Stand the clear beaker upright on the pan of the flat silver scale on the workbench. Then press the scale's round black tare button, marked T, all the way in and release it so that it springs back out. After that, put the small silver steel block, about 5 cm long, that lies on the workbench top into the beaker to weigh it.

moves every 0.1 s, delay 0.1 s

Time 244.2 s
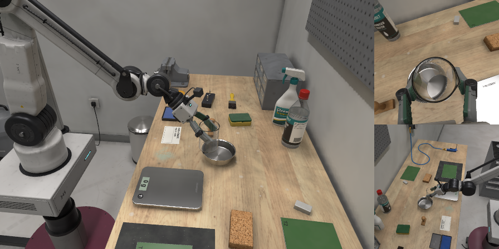C533 R518635435571566478470500405067e373523453

R454508446500511501500
R454508446500510501500
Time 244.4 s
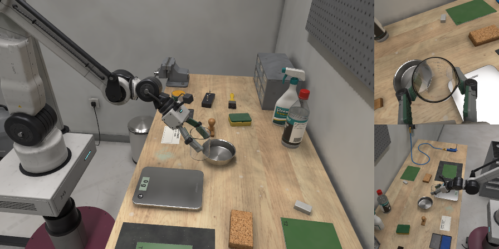C533 R510636426570567474464501407067e369522452

R454509447499510500500
R458513451499509500500
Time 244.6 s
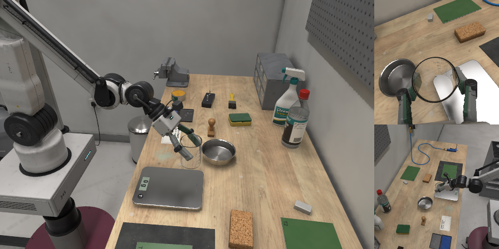C533 R502638417568567470459501409067e364522452

R465517459499508500500
R477520472
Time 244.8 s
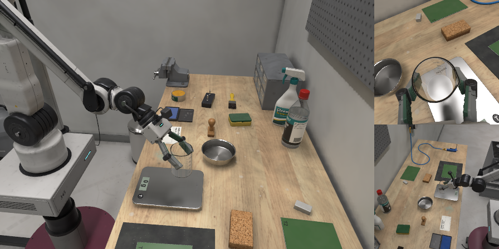C533 R497640411567566467456501410067e363522452

R488520485500503501500
R495515494
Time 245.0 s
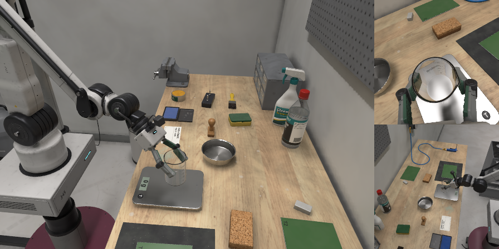C533 R493644406566566465453500412067e365522451

R499508499500501501500
hold
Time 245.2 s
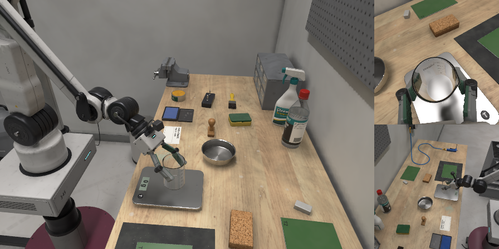C533 R492646405566567465453500412067e367522451

hold
R500500500
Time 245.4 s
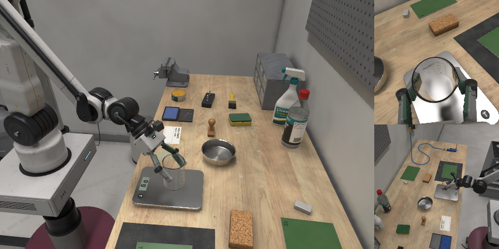C533 R492646406565567464452500412067e367522451

hold
R500501500
R500505500
R500507500
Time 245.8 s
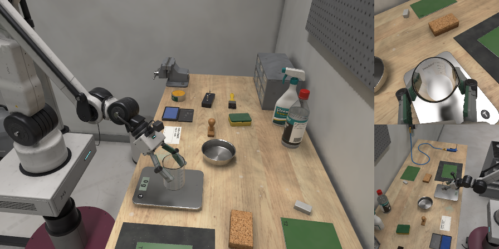C533 R492646406565567464452500412067e368522451

R500508500
R500506500
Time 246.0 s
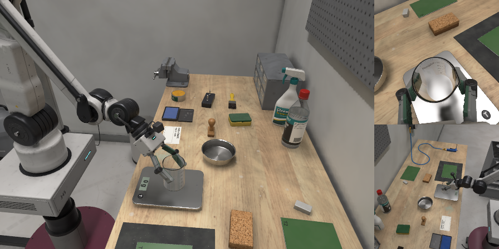C533 R492648406565567464452500412067e369523450

R500504500
R500502500500500500527
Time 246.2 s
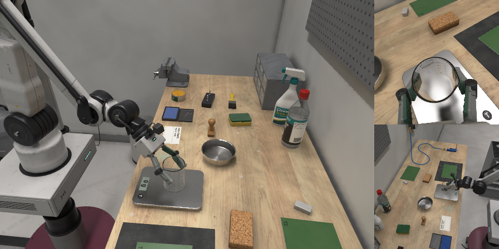C533 R492649406565567464452500412067e371523450

R500501500
hold
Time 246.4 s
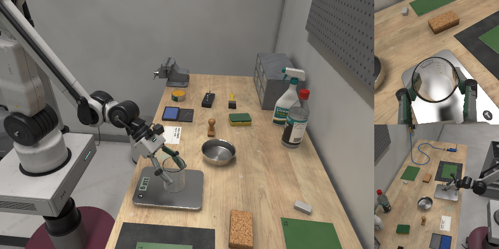C533 R492649406565567465452500412067e371523450

hold
hold
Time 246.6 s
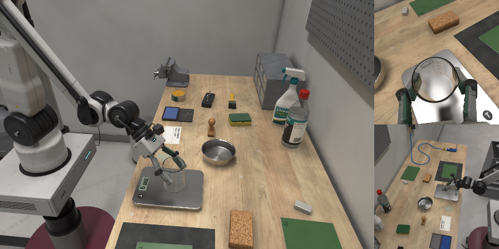C533 R492649406565567465452500412068e371523450

hold
hold
